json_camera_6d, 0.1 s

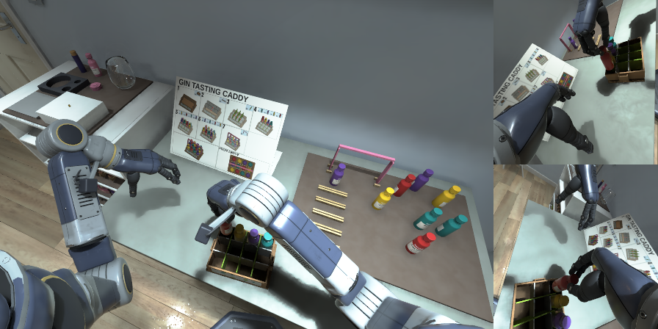R -59 127 588, 0 63 78, -63 -60 49, 15, tips 15 31 125, 24 61 126, 6 62 125, -11 42 56, -22 42 51. L -249 60 631, 0 63 78, -92 30 -25, 96, tips 15 12 123, 21 -106 124, 4 -106 125, -13 -107 122, -28 -104 102. Base. Camera 710, 0 -63 -78
{"right": {"position": [-0.059, 0.127, 0.588], "rotation": [-0.775, 0.490, -0.400, -0.632, -0.601, 0.489], "gripper": 0.015, "thumb": [0.015, 0.031, 0.125], "index": [0.024, 0.061, 0.126], "middle": [0.006, 0.062, 0.125], "ring": [-0.011, 0.042, 0.056], "little": [-0.022, 0.042, 0.051]}, "left": {"position": [-0.249, 0.060, 0.631], "rotation": [0.390, 0.714, -0.581, -0.921, 0.302, -0.247], "gripper": 0.096, "thumb": [0.015, 0.012, 0.123], "index": [0.021, -0.106, 0.124], "middle": [0.004, -0.106, 0.125], "ring": [-0.013, -0.107, 0.122], "little": [-0.028, -0.104, 0.102]}, "base": [0.000, 0.000, 0.000]}

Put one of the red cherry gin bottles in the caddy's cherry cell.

{"right": {"position": [-0.059, 0.133, 0.594], "rotation": [-0.775, 0.490, -0.400, -0.632, -0.601, 0.489], "gripper": 0.000, "thumb": [0.017, 0.042, 0.122], "index": [0.023, 0.055, 0.124], "middle": [0.006, 0.057, 0.123], "ring": [-0.011, 0.043, 0.056], "little": [-0.021, 0.041, 0.051]}, "left": {"position": [-0.249, 0.060, 0.631], "rotation": [0.390, 0.714, -0.581, -0.921, 0.302, -0.247], "gripper": 0.096, "thumb": [0.015, 0.012, 0.123], "index": [0.021, -0.106, 0.124], "middle": [0.004, -0.106, 0.125], "ring": [-0.013, -0.107, 0.122], "little": [-0.028, -0.104, 0.102]}, "base": [0.000, 0.000, 0.000]}
